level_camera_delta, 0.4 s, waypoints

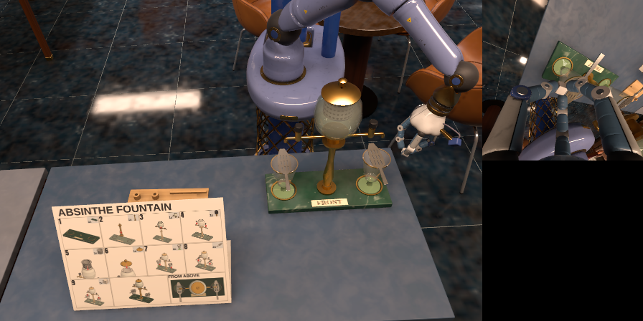R 419 862 810, -29 96 -2, -96 -29 -1, 17, tips 0 -17 146, 14 8 146, -15 8 146. Base. Camera 1065, -4 74 68, 100 5 0

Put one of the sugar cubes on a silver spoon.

R466513523501500499486t500502499i496498498m503499499 B500500500
